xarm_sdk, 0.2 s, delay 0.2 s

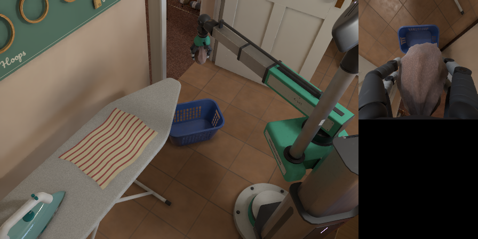R 804 360 825, 0 0 -100, -5 100 0, 71, tips 18 -41 148, 18 47 149, -18 39 149, -18 -54 150. Camera -599 818 2054, 60 -15 -79, -20 -98 3
arm.set_servo_cartesian([803.9, 360.4, 825.1, -179.9, 0.3, -176.9])
arm.set_gripper_position(482)
arm.move_thumb(18.2, -40.8, 148.0)
arm.move_index(18.4, 46.7, 149.2)
arm.move_middle(-18.4, 38.8, 148.7)
arm.move_ring(-18.4, -53.9, 149.7)

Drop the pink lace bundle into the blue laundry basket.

arm.set_servo_cartesian([803.9, 360.4, 777.0, -179.9, 0.3, -176.9])
arm.set_gripper_position(384)
arm.move_thumb(18.2, -37.3, 147.8)
arm.move_index(18.4, 34.2, 148.8)
arm.move_middle(-18.4, 33.3, 148.4)
arm.move_ring(-18.4, -40.2, 150.4)
